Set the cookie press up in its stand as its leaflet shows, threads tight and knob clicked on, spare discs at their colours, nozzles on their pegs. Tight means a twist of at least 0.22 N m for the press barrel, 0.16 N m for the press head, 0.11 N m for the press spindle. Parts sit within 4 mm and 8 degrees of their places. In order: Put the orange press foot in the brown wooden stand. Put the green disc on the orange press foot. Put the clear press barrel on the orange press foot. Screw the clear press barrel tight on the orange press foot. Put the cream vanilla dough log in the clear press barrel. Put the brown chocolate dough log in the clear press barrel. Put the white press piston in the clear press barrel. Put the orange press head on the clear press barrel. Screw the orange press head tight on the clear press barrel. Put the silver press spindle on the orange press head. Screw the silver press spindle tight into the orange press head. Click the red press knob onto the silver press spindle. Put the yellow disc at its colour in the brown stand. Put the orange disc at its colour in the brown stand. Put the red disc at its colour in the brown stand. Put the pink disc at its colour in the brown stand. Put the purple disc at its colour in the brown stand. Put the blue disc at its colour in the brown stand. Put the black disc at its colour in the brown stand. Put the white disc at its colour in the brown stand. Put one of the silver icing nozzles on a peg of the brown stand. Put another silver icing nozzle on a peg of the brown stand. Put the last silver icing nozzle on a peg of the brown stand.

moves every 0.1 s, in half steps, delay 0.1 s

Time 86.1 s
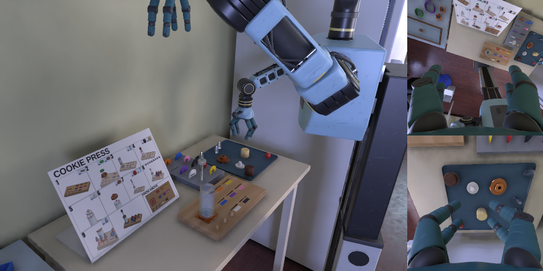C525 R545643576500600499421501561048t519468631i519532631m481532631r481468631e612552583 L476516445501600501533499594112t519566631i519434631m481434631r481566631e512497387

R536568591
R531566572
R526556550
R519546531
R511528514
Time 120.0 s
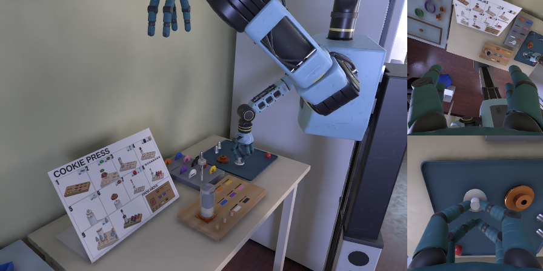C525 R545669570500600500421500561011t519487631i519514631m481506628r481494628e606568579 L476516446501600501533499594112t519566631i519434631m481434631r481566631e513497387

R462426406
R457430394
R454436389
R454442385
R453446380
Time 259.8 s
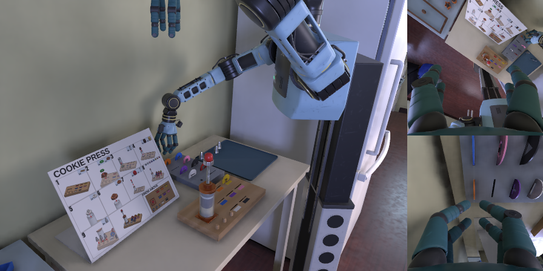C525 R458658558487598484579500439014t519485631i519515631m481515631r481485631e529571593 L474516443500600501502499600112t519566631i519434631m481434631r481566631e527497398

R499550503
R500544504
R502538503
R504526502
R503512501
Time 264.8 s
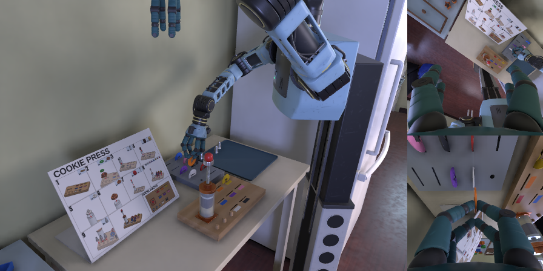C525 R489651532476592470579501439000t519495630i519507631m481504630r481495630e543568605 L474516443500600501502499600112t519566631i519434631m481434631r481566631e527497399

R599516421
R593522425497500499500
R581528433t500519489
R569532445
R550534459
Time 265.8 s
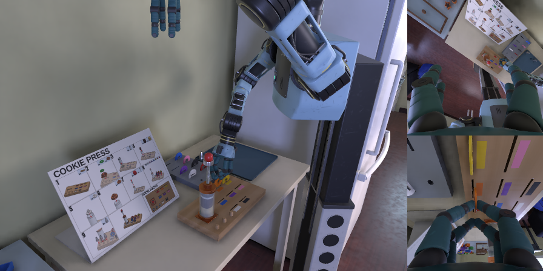C525 R515661511476591468579500439000t519495630i519507631m481504630r481495630e548583597 L474516443500600501502499600112t519566631i519434631m481434631r481566631e527497399

hold
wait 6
R498502504497494495500i500468477
R493504507495490492500
R491504508
R496502505495496496500
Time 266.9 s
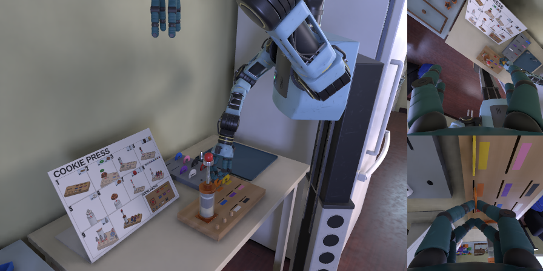C525 R514662512480592465582496442000t519495630i519507631m481504630r481495630e547581598 L474516443500600501502499600112t519566631i519434631m481434631r481566631e527497399

R499502503
R503502501
R503508501
R503514501
R503512501
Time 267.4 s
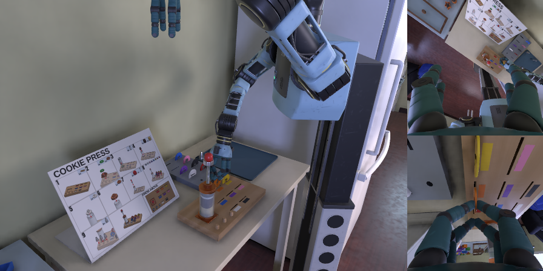C525 R513663513481591464582494443000t519495630i519507631m481504630r481495630e547581598 L474516443500600501502499600112t519566631i519434631m481434631r481566631e527497399

hold
Rt500518490
hold
hold
hold
hold
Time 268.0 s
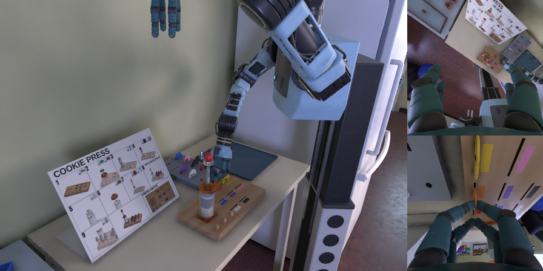C525 R514663513481591464582494443000t519495630i519507631m481504630r481495630e547581598 L474516443500600501502499600112t519566631i519434631m481434631r481566631e527497399

hold
R500508500
R500510500
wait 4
R502510499501500502500
hold
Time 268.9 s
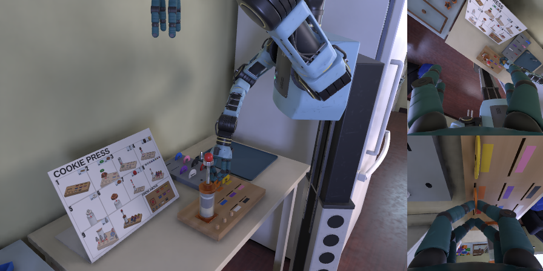C525 R513664513481591464582494443000t519495630i519507631m481504630r481495630e547581598 L474516443500600501502499600112t519566631i519434631m481434631r481566631e526497399

hold
R500510500500500500500
Rt500517491i500467476
hold
R500508500
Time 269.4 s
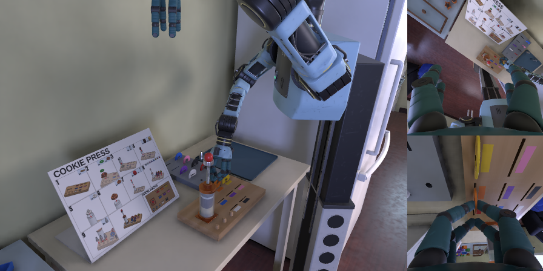C525 R513664513481592464582495443000t519495630i519507631m481504630r481495630e547581598 L474516443500600501502499600112t519566631i519434631m481434631r481566631e526497399

R502498499
R502490499
R502486499e493490504
R502484499
hold
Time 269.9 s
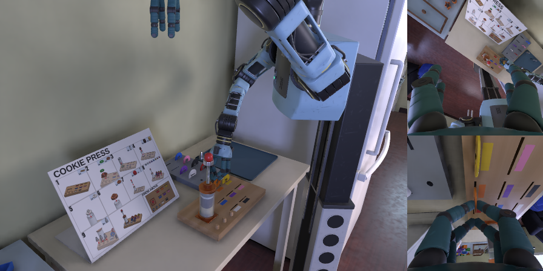C525 R513662513481592464582495443000t519495630i519507631m481504630r481495630e546581598 L474516443500600501502499600112t519566631i519434631m481434631r481566631e526497399

R503494498
hold
hold
hold
hold
hold
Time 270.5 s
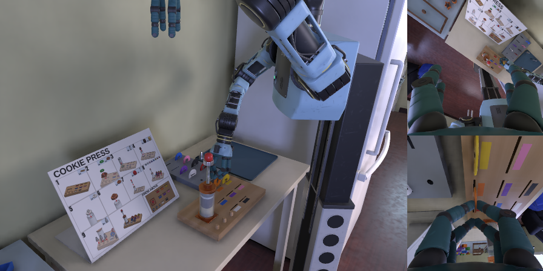C525 R513661512481591464582495443000t519495630i519507631m481504630r481495630e546580598 L474516443500600501502499600112t519566631i519434631m481434631r481566631e527497399

R501500502
hold
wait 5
R502502499
R502506499
R502512499
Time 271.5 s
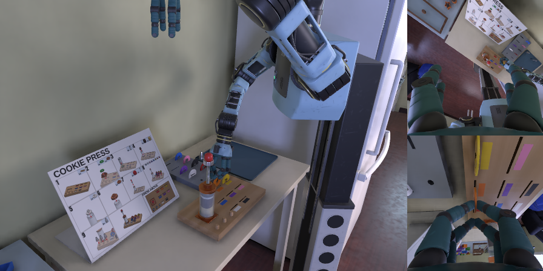C525 R513662513481591464582495443000t519495630i519507631m481504630r481495630e546580598 L474516443500600501502499600112t519566631i519434631m481434631r481566631e527497399

R503514498
R504512500
hold
R503504501
hold
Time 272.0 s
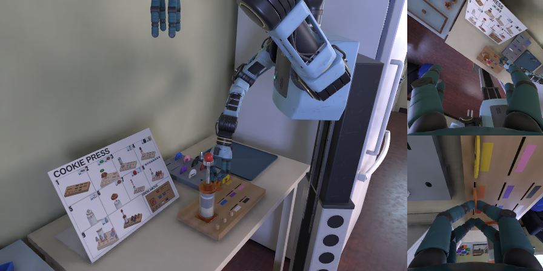C525 R513663512481591464582495443000t519495630i519507631m481504630r481495630e546581598 L474516443500600501502499600112t519566631i519434631m481434631r481566631e527497399

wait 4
R503506501
R503508501
R503510501
hold
hold
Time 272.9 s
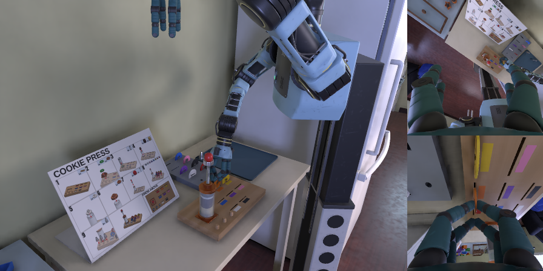C525 R514664512481591464582495443000t519495630i519507631m481504630r481495630e546581598 L474516443500600501502499600112t519566631i519434631m481434631r481566631e527497399

hold
hold
hold
R500498500
R501488502
R500484500
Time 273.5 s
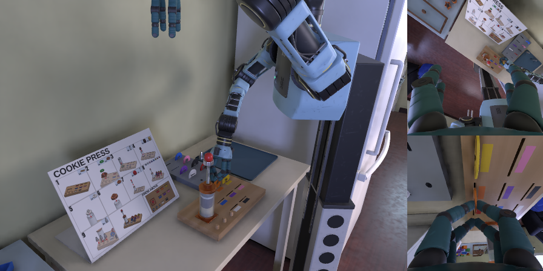C525 R514663513481592465582495443000t519495630i519507631m481504630r481495630e546581598 L474516443500600501502499600112t519566631i519434631m481434631r481566631e526497399

R502482499
hold
R504494500
hold
hold
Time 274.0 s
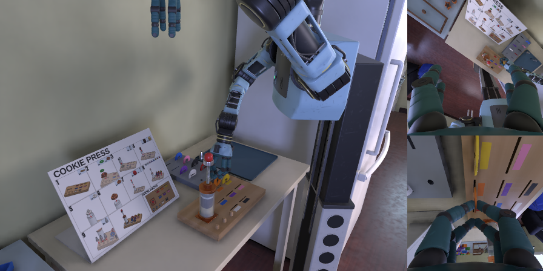C525 R514661512481591464582495443000t519494630i519507631m481504630r481495630e546580598 L474516443500600501502499600112t519566631i519434631m481434631r481566631e527497399

hold
hold
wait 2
R502504499
R502510499
R502516499
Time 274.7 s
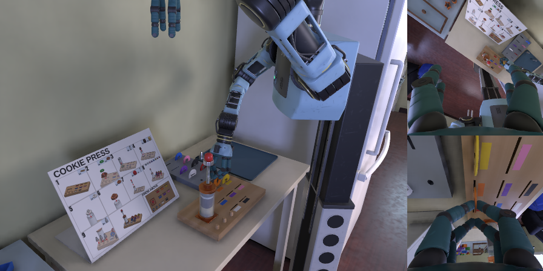C525 R514661512481591464582495443000t519494630i519507631m481504630r481495630e546580598 L474516443500600501502499600112t519566631i519434631m481434631r481566631e527497399

R502520499
Ri500467475
R502508499
hold
hold
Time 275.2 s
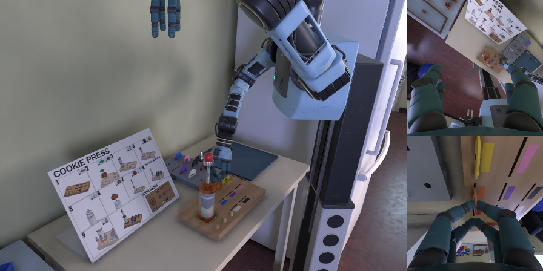C525 R513664512481591464582495443000t519494630i519507631m481504630r481495630e546581597 L474516443500600501502499600112t519566631i519434631m481434631r481566631e527497399

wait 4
R503510498
R504520500
R503518501
R501510502
hold
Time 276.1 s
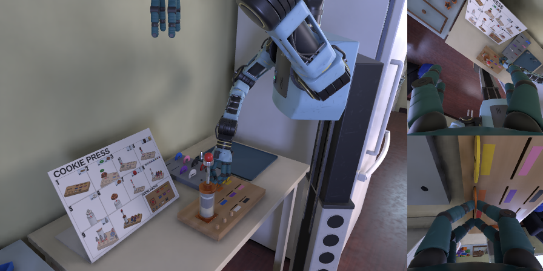C525 R514667512481591464582495443000t519494630i519507631m481504630r481495630e546582596 L474516443500600501502499600112t519566631i519434631m481434631r481566631e527497399

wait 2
Rt500513494i500473483m500478486r500522486
Rt500505498i500490495m500492496r500508496
Rt500499500i500501500m500501500r500499500
Rt500497500i500503500m500503500r500497500
Rt500495500i500505500m500505500r500495500
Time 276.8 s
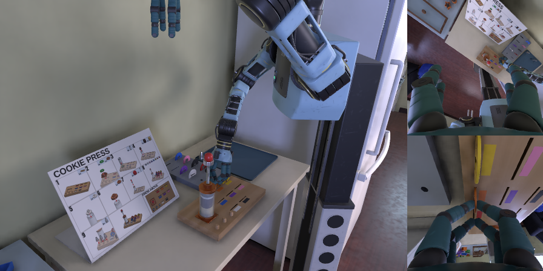C525 R513667512481591464582495443000t519493631i519508631m481505630r481493630e546582596 L474516443500600501502499600112t519566631i519434631m481434631r481566631e527497399

Rt500490500i500509500m500509500r500492500
Ri500508500m500509500r500492500
Ri500505500
hold
Rm500502501
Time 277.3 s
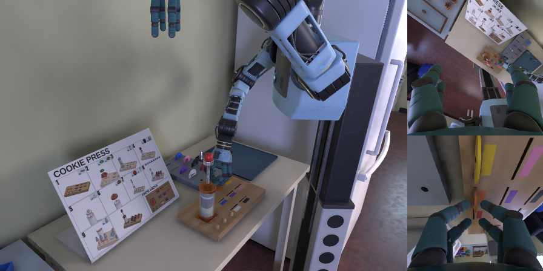C525 R513667512481591464582495443018t519483631i519517631m481515630r481485631e546582596 L474516443500600501502499600112t519566631i519434631m481434631r481566631e527497399

R502496499r500499501
R502478499
R499454498
R497426502
R492410510
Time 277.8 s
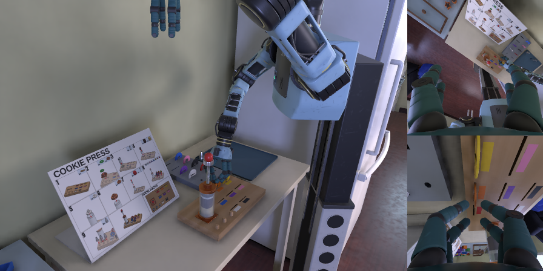C525 R513663512481591464582495443019t519483631i519517631m481517631r481483631e546581597 L474516443500600501502499600112t519566631i519434631m481434631r481566631e527497399

R479412542503500498500
R469430574507500496500
R460458598517502489500
R459484608528502485500
R459506608537502479500
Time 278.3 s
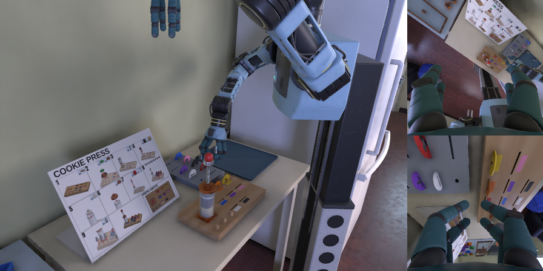C525 R507648525484594470581496442019t519483631i519517631m481517631r481483631e547569606 L474516443500600501502499600112t519566631i519434631m481434631r481566631e527497399

R460518605540504477500
R463528596537504479500
R468534584533504484500
R478540563524502490500
R488540541515500493500
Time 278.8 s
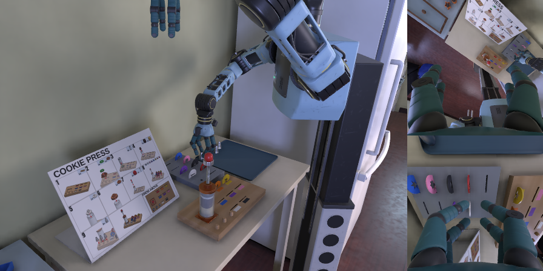C525 R499653547497600496580499440019t519483631i519517631m481517631r481483631e543566605 L474516443500600501502499600112t519566631i519434631m481434631r481566631e527497399

R497530521
R500516507
R503506501
hold
hold
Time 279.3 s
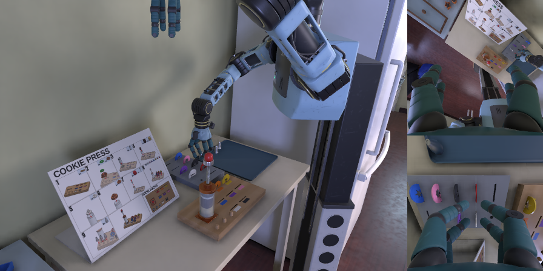C525 R498658551500600500580500440019t519483631i519517631m481517631r481483631e541568604 L474516443500600501502499600112t519566631i519434631m481434631r481566631e527497399

hold
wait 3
R503520501t500501500i500497499m500496499r500504499
R504538500t500505499i500491498m500490497r500510497
R503550498t500501500i500497499m500496499r500504499
R502548496t500505498i500492497m500492497r500509497
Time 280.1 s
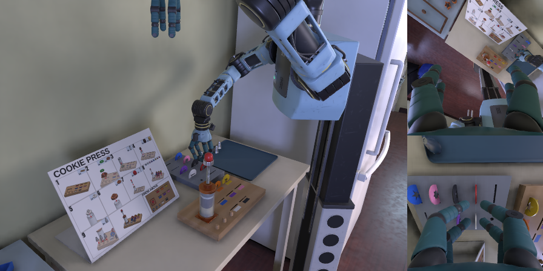C525 R498661551500600500580500440015t519484631i519515630m481514631r481486631e541570603 L474516443500600501502499600112t519566631i519434631m481434631r481566631e527497399

R503542498t500500501i500503501m500504501r500496501
R504536500
R504522500
R503512498
hold
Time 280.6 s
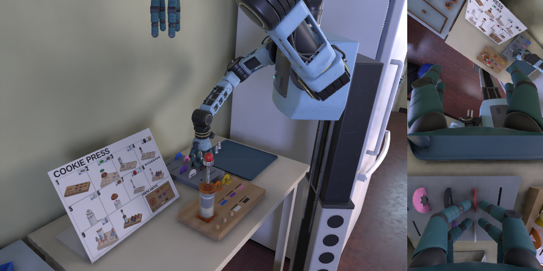C525 R499670551500600500580500440013t519485631i519514631m481514630r481486630e540574600 L474516443500600501502499600112t519566631i519434631m481434631r481566631e527497399

hold
hold
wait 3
Rt500505500i500496500m500496500r500504500
hold
Rt500505500i500496500r500504500
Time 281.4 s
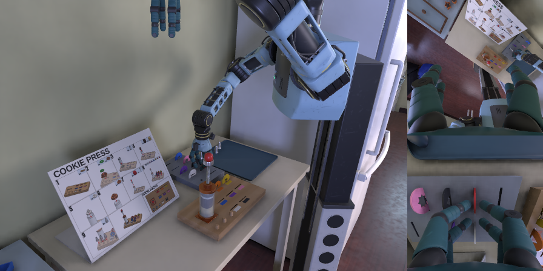C525 R499671551500600500580500440010t519487631i519514631m481513631r481486631e540574599 L474516443500600501502499600112t519566631i519434631m481434631r481566631e527497399

Rt500505500i500496500m500496500r500504500
Rt500505500i500496500m500496500r500504500
Rt500505500i500496500m500496500r500504500
Rt500501499i500500501m500496500r500504500
Rt500500499m500496500r500504500
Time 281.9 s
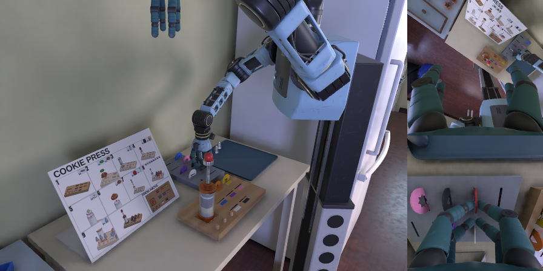C525 R499671551500600500580500440000t519493632i519510631m481508631r481492631e540574599 L474516443500600501502499600112t519566631i519434631m481434631r481566631e527497399

Rt500509496i500487494m500490495r500510495
Rt500517492i500475486m500479487r500521487
Rt500522487i500467478m500471479r500529479
hold
R503486501t500520488m500473481r500528481
R503466501
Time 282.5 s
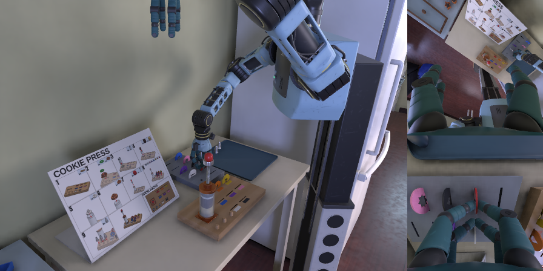C525 R499671551500600500580500440000t519496630i519509631m481505630r481495630e540574599 L474516443500600501502499600112t519566631i519434631m481434631r481566631e527497399

R504442500
R505426497
R507418477
R509422443502502499500
R509438409497502502500e466502479
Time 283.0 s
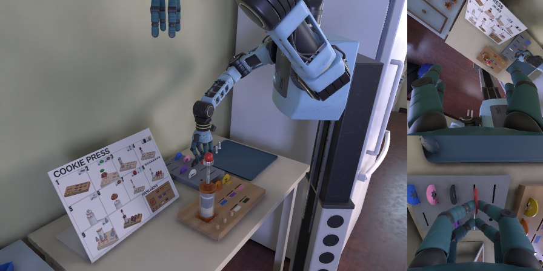C525 R499659550499600500580501440000t519496630i519509631m481505630r481495630e542569603 L474516443500600501502499600112t519566631i519434631m481434631r481566631e527497399

R507462387490500506500
R511486378481500514500
R517502376472500520500
R521512378467500523500
R518516382465498524500
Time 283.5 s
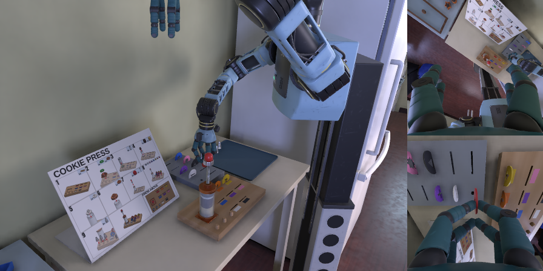C525 R501651527492599491579501439000t519496630i519509631m481505630r481495630e536573597 L474516443500600501502499600112t519566631i519434631m481434631r481566631e527497399

R515524389468500525500t500519489i500468478
R511532401472500520500
R510538423481500514500
R509540450488500510500
R508532471
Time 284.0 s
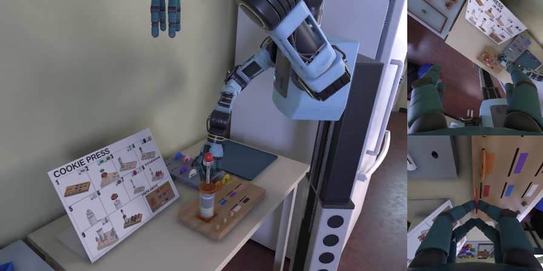C525 R503657503478593471579500439000t519496630i519509631m481505630r481495630e537583589 L474516443500600501502499600112t519566631i519434631m481434631r481566631e527497399

R507520489
hold
hold
hold
hold
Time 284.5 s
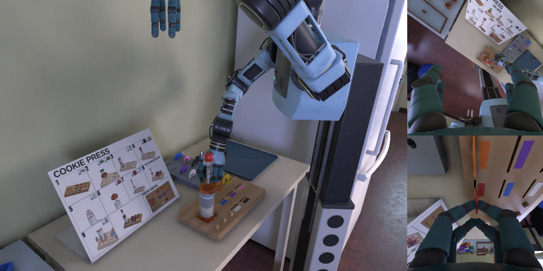C525 R504661499475592468579500439000t519496630i519509631m481505630r481495630e538586586 L474516443500600501502499600112t519566631i519434631m481434631r481566631e527497399

hold
Rt499518490i500467477
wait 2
R499502503494492494500
R496506505491488489500
R496504505491490489500
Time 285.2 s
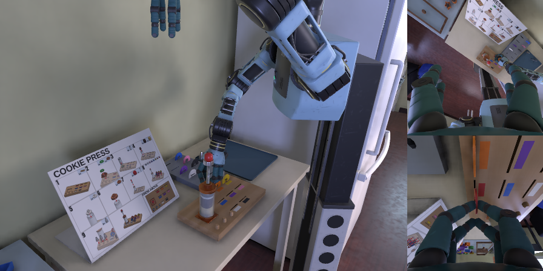C525 R504662499476592468580499440000t518496630i519509631m481505630r481495630e537586586 L474516443500600501502499600112t519566631i519434631m481434631r481566631e527497399

hold
R500500500
R502502499
R504508500
R504514500
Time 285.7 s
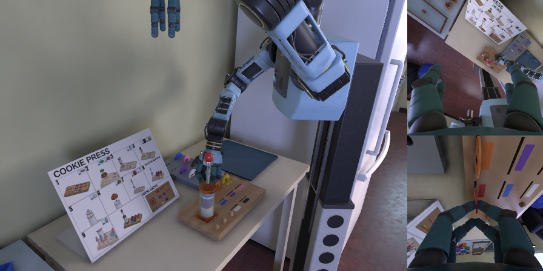C525 R503662500482591463582493444000t518496630i519509631m481505630r481495630e536584587 L474516443500600501502499600112t519566631i519434631m481434631r481566631e527497399

hold
R503506501
R503502501
hold
hold
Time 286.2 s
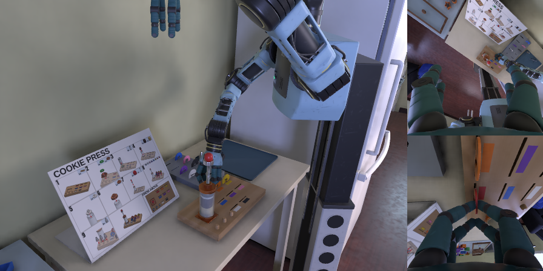C525 R504664500482591463582493444000t518496630i519509631m481505630r481495630e537585587 L474516443500600501502499600112t519566631i519434631m481434631r481566631e527497399

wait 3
Rt501518490i499467476
hold
hold
R503502501
R502506499
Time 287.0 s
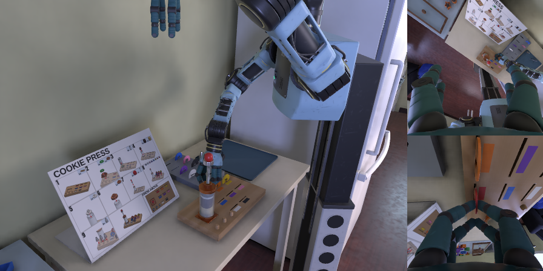C525 R504665500482591463582493444000t519496630i519508631m481505630r481495630e537585587 L474516443500600501502499600112t519566631i519434631m481434631r481566631e527497399

R502506499
hold
hold
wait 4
R503508501
R503514501
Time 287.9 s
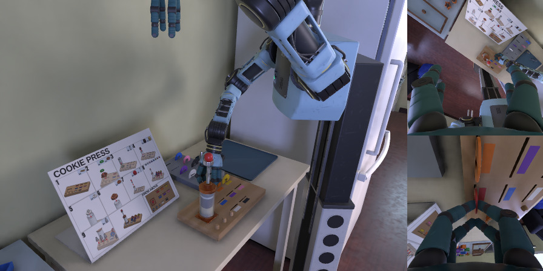C525 R504666500482591463582493444000t519496630i519508631m481505630r481495630e537586586 L474516443500600501502499600112t519566631i519434631m481434631r481566631e527497399

R503512501
hold
R500500500
Rt500517491
hold
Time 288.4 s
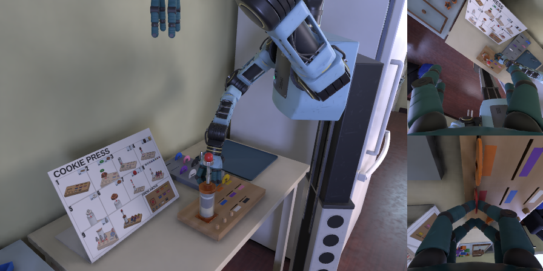C525 R504668500482591463582493444000t519496630i519508631m481505630r481495630e537586586 L474516443500600501502499600112t519566631i519434631m481434631r481566631e527497399

hold
Rt500509496i500481490m500485492r500515492
R503500501t500501500i500501500m500499500r500499500
Rt500498500i500502500m500502500r500498500
Rt500496500i500504500m500504500r500496500
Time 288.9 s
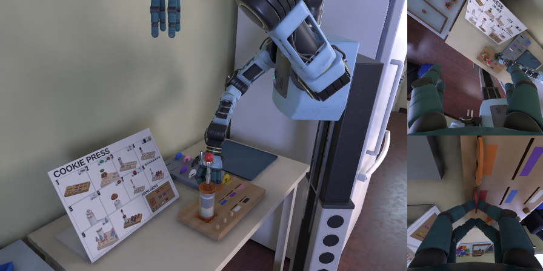C525 R504667500482591463582493444000t519495631i519509631m481506630r481494630e537586586 L474516443500600501502499600112t519566631i519434631m481434631r481566631e527497399

Rt500489500i500508500m500509500r500492500
Rt500488499i500509499r500492500
Rt500492500i500504500m500507501r500493501
Rm500504501
R500488500
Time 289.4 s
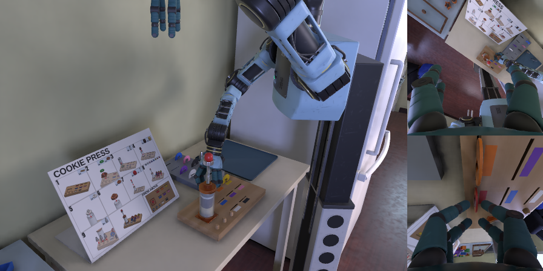C525 R504668500482591463582493444019t519483630i519518631m481514630r481486630e537586586 L474516443500600501502499600112t519566631i519434631m481434631r481566631e527497399

R500468500m500502500r500498500
R499442506r500499500
R498420515
R488416538
R475428570
